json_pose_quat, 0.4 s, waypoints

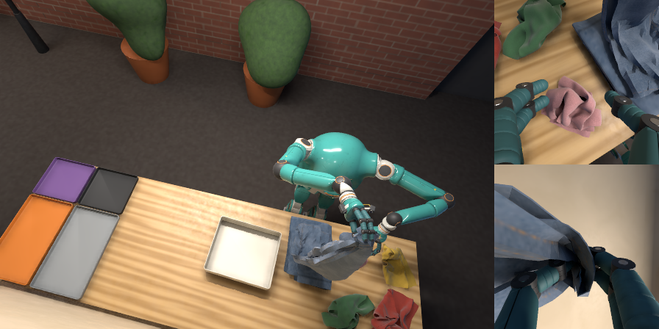R 601 -46 1632, 91 26 33, -34 0 94, 2, tips 0 -9 144, 12 9 148, -12 10 149. L 426 218 998, 49 -29 -82, -50 -87 0, 73, tips 0 46 145, 12 -44 147, -12 -44 146. Base. Camera 904 -411 2483, -48 -7 -87, -23 97 5
{"right": {"position": [0.601, -0.046, 1.632], "rotation": [0.520, 0.325, 0.478, 0.628], "gripper": 0.002, "thumb": [0.000, -0.009, 0.144], "index": [0.012, 0.009, 0.148], "middle": [-0.012, 0.010, 0.149]}, "left": {"position": [0.426, 0.218, 0.998], "rotation": [0.078, 0.922, -0.246, 0.288], "gripper": 0.073, "thumb": [0.000, 0.046, 0.145], "index": [0.012, -0.044, 0.147], "middle": [-0.012, -0.044, 0.146]}, "base": [0.000, 0.000, 0.000]}

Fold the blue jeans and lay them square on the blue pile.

{"right": {"position": [0.603, -0.046, 1.629], "rotation": [0.520, 0.325, 0.478, 0.629], "gripper": 0.000, "thumb": [0.000, 0.014, 0.132], "index": [0.012, -0.014, 0.135], "middle": [-0.012, -0.015, 0.136]}, "left": {"position": [0.425, 0.218, 0.998], "rotation": [0.078, 0.923, -0.244, 0.288], "gripper": 0.074, "index": [0.012, -0.045, 0.147]}, "base": [-0.001, 0.000, 0.000]}
